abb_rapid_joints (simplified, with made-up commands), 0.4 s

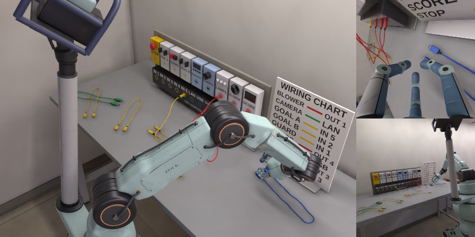R joints 20 43 81 56 72 50, 559 -18 80, 13 75 -64, -13 -63 -77, 23, tips 0 -20 147, 17 10 147, -17 10 147. Torso joints 230. Base. Camera -272 -687 1044, 45 67 -59, 83 -56 -1
MoveAbsJ [20.4,43.4,80.7,56.1,72.0,49.7], v10, fine, tool0;
g_MoveTo 23.5;
Set_thumb [0.0,-20.0,146.8];
Set_index [16.6,10.2,146.6];
Set_middle [-17.1,9.8,146.7];
Set_torso [230.0];
Set_base [0.0,0.0,0.0];

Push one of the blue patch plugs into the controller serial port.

MoveAbsJ [20.9,50.2,75.1,56.4,74.3,45.5], v100, fine, tool0;
g_MoveTo 23.6;
Set_index [16.5,10.2,146.6];
Set_middle [-17.4,9.9,146.8];
